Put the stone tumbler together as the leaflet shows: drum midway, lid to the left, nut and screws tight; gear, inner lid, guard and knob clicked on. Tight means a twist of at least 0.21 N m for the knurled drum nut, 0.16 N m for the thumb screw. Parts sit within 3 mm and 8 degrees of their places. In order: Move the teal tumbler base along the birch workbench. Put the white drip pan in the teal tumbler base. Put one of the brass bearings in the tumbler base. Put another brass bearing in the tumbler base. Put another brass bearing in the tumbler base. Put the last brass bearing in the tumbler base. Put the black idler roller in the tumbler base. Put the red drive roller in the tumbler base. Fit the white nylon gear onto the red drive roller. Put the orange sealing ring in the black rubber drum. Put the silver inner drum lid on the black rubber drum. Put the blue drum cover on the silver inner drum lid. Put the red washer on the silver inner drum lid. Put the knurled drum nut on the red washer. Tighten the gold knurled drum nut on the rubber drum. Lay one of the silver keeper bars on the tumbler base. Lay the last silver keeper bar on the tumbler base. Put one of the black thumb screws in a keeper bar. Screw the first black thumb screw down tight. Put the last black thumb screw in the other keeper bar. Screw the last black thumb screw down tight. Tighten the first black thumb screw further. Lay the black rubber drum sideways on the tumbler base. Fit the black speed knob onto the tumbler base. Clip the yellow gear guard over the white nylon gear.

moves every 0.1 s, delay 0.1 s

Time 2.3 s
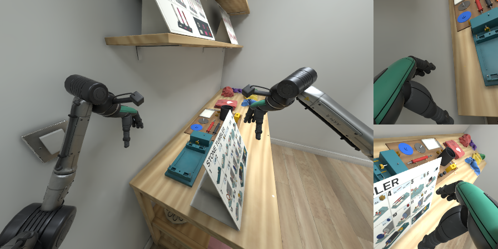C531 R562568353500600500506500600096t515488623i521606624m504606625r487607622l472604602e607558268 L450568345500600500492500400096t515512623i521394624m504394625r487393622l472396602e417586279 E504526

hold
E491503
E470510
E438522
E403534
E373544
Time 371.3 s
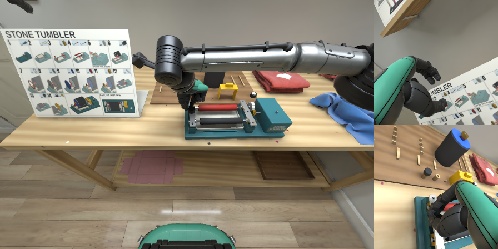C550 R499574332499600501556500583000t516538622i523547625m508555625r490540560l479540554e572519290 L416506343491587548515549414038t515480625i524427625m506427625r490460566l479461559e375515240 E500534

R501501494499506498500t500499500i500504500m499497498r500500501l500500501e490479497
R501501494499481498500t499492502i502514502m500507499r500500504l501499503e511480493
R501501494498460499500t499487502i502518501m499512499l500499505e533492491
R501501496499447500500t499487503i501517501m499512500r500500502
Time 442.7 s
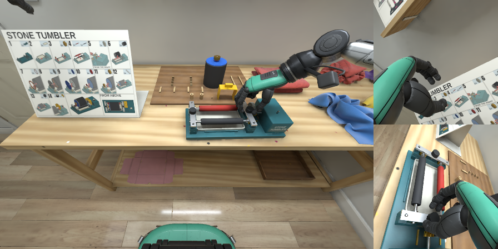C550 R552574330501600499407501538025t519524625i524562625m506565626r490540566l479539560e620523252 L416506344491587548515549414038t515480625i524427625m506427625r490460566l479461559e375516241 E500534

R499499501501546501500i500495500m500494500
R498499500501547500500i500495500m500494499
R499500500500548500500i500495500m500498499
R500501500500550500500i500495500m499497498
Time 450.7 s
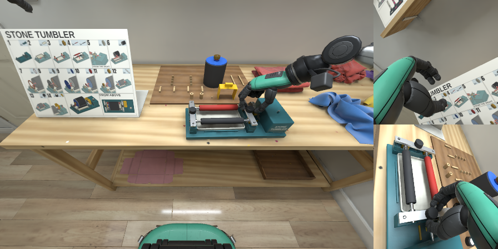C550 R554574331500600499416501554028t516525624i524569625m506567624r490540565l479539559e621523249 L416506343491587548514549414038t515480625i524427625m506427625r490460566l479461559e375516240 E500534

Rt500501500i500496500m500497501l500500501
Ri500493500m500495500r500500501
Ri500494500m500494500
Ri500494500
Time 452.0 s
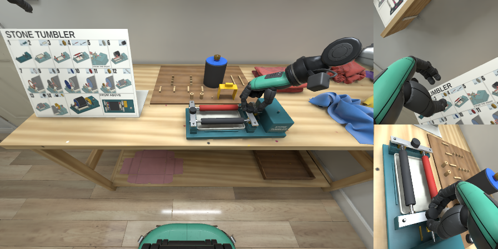C550 R554574331500600499423501564016t515529624i524562626m506559624r490540561l479539555e622523248 L416506343491587548515549414038t515480625i524427625m506427625r490460566l479461559e375516240 E500534

R500501500500547500500t504519494i498487496m500494498l500501498
R500501500500547500500t505522493i497486495m500492497r500501498l500501498
R499501500500542499500e491488516
R500501501500527499500t511524492i496486495m499490496r500501499l500501499
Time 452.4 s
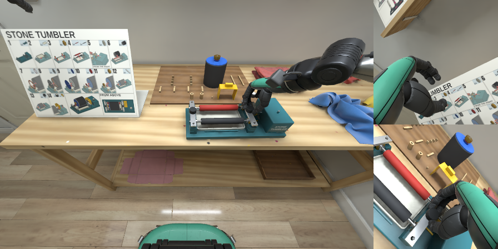C550 R554574331500600499476501597015t509530623i525560625m506559624r490541558l479540552e622522247 L416506343491587548515549414038t515480625i524427625m506427625r490460566l479461559e375516241 E500534

Rt517524492m499489496l500501499
Rt521525492i496488496m499488496r499501499
Rt523525492i496487496r499501499
Rt517524493i496488496m500489496
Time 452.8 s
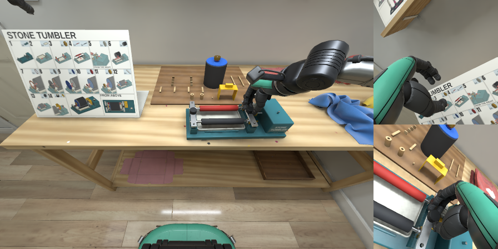C550 R554574331500600500498500600013t503531623i525557625m506559624r490542556l478541551e620520251 L416506344491587548515549414038t515480625i524427625m506427625r490460566l479461559e375516241 E500534

Rt510511498i498495498m500495498
R503500500t499500500i500501500m500501500r501499501
Rt500499500i500502500
Rt500498500i500503500m500502500
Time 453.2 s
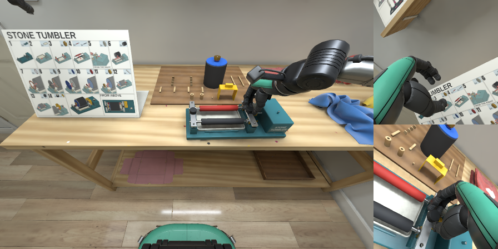C550 R554574331500600500499500600015t502530623i526558626m506561625r490542557l478542551e620520251 L416506344491587548515549414038t515480625i524427625m506427625r490460566l479461559e375516240 E500534

Rt500498500i500503500m500502500
Rt500496500i500504500m500504500
Rt506493501i499511500m500510501r500499502l500499504
Rt509495501i499512499m500511500r499499506l500499503
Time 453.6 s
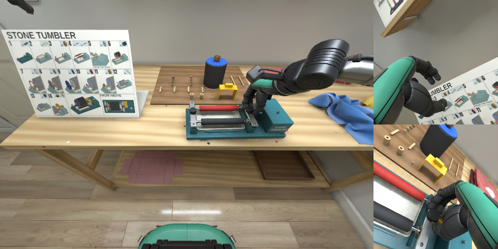C550 R554574331501600499499501600024t502526623i527564625m506565624r491541558l478541552e620519251 L416506344491587548515549414038t515480625i524427625m506427625r490460566l479461559e375516241 E500534

Rt512497501i498511499m501510501l501498506
Rt511499501i497508500r500500503
Rt509500501i497501501m500499501r500500502l501499504
Rt504505500i499499500m500499500r500500503
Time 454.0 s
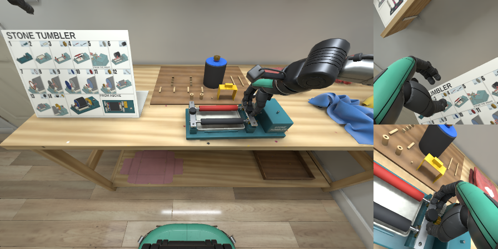C550 R555574331501600499500501600037t514523624i524575625m507574625r490540563l479539558e620519251 L416506344491587548514549414038t515480625i524427625m506427625r490460566l479461559e375516240 E500534

Rt501514497i499494499m500494498r500500501l500501500
Rt500522494i499490498m500490497r500500497l500500497
R499501500t501521494i499491499r500500497l501500497
R498501501t499495501i501502501m500503502r500500499l501500500
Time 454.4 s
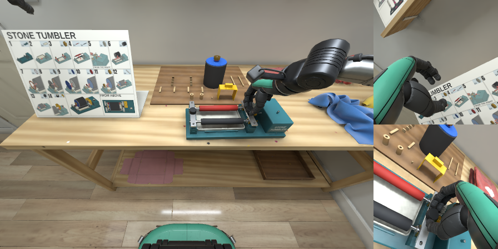C550 R554574331501600499500501600020t516530623i522565624m506565623r490540562l479539556e620519251 L416506344491587548515549414038t515480625i524427625m506427625r490460566l479461559e375516241 E500534

R498501503t499492502r500500502l500500502
R498501503t499490501m500505502
Rt500493501r500500502l500500502
Rr500500502
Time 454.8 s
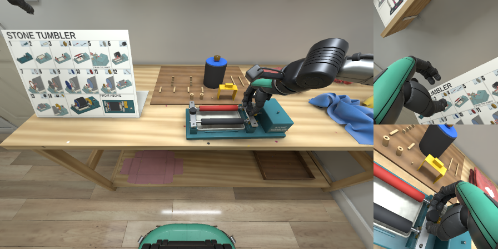C550 R554574331501600499500501600033t514523624i524571625m506570625r490540565l479539559e620519251 L416506344491587548515549414038t515480625i524427625m506427625r490460566l479461559e375516240 E500534

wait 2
R499500499
R499499499
hold
Rt501499500
Rt501500500
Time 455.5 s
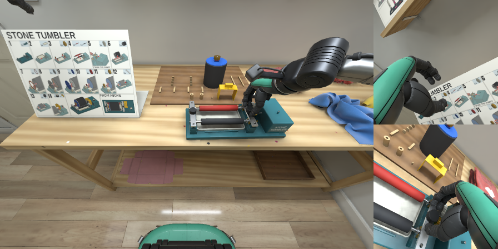C550 R554574331501600499499501600034t515521625i524571625m506570625r490540566l479539559e620519251 L416506344491587548515549414038t515480625i524427625m506427625r490460566l479461559e375516240 E500534

Rt500502500
Rt500503499
hold
R500499500t500501500
Rt500504500i500496500m500495500
hold
Rt500504500i500496500m500495500
Rt500499500i500496500m500495500
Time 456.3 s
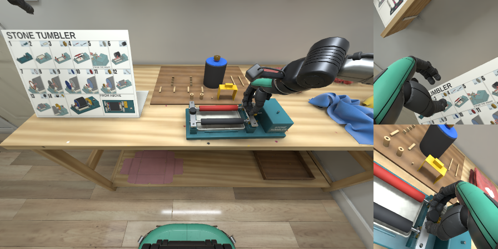C550 R554574331501600499499501600026t515525624i524567625m506566625r490540566l479539559e620519251 L416506344491587548515549414038t515480625i524427625m506427625r490460566l479461559e375516240 E500534

Ri500496500m500495500
Ri500496500m500495500
Ri500496500m500495500
Ri500496500m500499500
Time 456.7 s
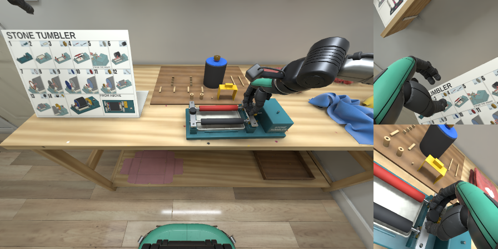C550 R554574331501600499499501600023t515524624i524563625m506561626r490540566l479539559e620519251 L416506344491587548515549414038t515480625i524427625m506427625r490460566l479461559e375516240 E500534

R500500499500510500500i500496500m500500499
R500500499499529500500i500496500
R500500499499544500500t500502500i500501500m500498499e480485530
R500500500500550499500t500510498i499496498m499493498r500500499l500500499
